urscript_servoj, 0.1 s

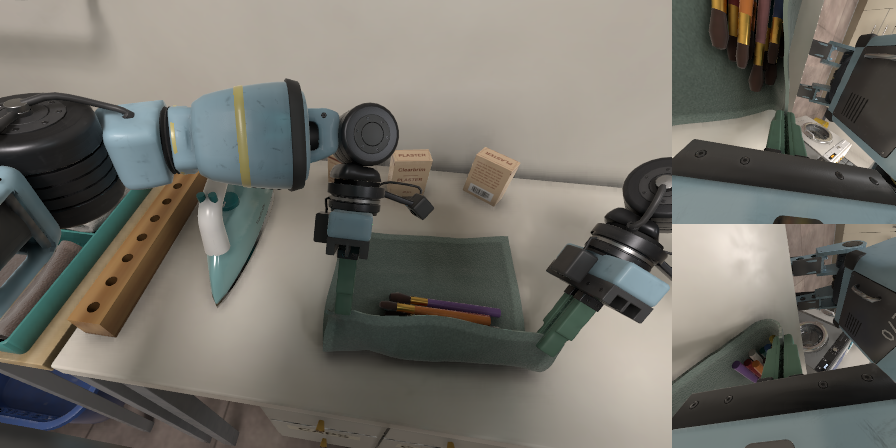R joints 123 53 -110 100 -44 84 -44, 394 -220 886, -59 44 -68, -76 0 65, 3. L joints 117 14 -96 83 127 -98 -21, 401 32 899, -66 0 -75, -75 0 66, 2. Torso joints 380. Base. Head 9 49. Camera 201 12 1280, 65 10 -75, 15 -99 0
servoj([2.1434, 0.9311, -1.9123, 1.7409, -0.7608, 1.4665, -0.7685]) # right
rq_move(249) # right
servoj([2.0371, 0.2476, -1.6817, 1.4410, 2.2138, -1.7163, -0.3657]) # left
rq_move(249) # left
set_torso([0.380])
set_base([0.000, 0.000, 0.0000])
set_head([0.1515, 0.8487])

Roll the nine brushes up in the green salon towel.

servoj([2.1588, 0.9294, -1.9104, 1.7384, -0.7671, 1.4618, -0.7711]) # right
rq_move(255) # right
servoj([2.0507, 0.2505, -1.6754, 1.4435, 2.2035, -1.7172, -0.3639]) # left
rq_move(246) # left
set_torso([0.381])
set_base([0.000, 0.000, -0.0003])
set_head([0.1545, 0.8487])
